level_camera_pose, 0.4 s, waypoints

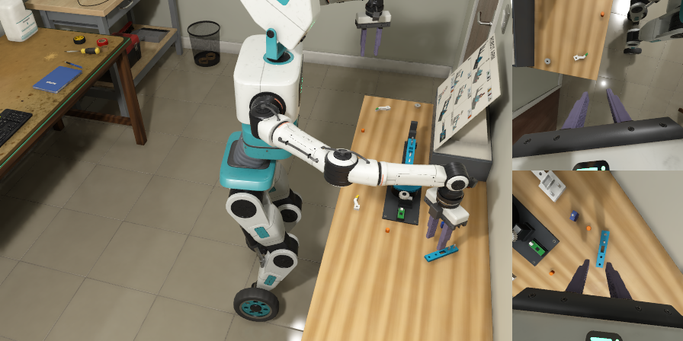R 491 1188 992, 0 100 0, 38 0 -92, 40. L 422 1046 1874, 0 100 0, -100 0 -5, 44. Base. Camera 2110, -3 67 74, 100 4 0
R623797498500600500538500408040 L606761718500600500400500495044 B500500500

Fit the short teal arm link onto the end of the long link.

R623803495500600500538500408041 L606761719500600499400500495044
